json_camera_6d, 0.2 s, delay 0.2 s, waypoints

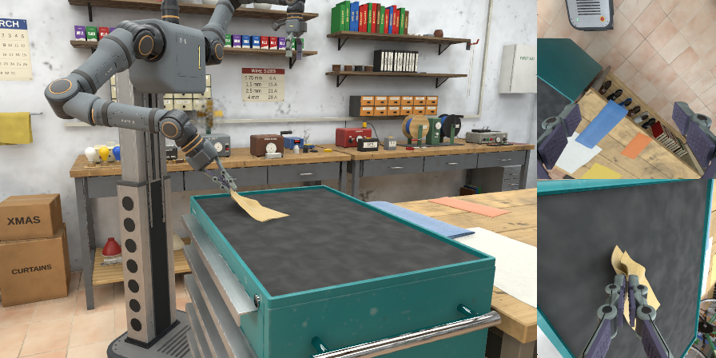R -109 22 1143, 61 73 31, 78 -62 -6, 3. L 105 -488 1646, 0 98 20, 41 -18 89, 106. Camera 1268, 0 -98 -20
{"right": {"position": [-0.109, 0.022, 1.143], "rotation": [-0.147, -0.284, 0.947, 0.781, -0.621, -0.065], "gripper": 0.003}, "left": {"position": [0.105, -0.488, 1.646], "rotation": [-0.911, -0.087, 0.404, 0.413, -0.181, 0.892], "gripper": 0.106}}

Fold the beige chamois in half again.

{"right": {"position": [-0.109, 0.013, 1.128], "rotation": [-0.081, -0.491, 0.867, 0.607, -0.715, -0.347], "gripper": 0.006}, "left": {"position": [0.105, -0.488, 1.646], "rotation": [-0.911, -0.086, 0.404, 0.413, -0.182, 0.892], "gripper": 0.106}}
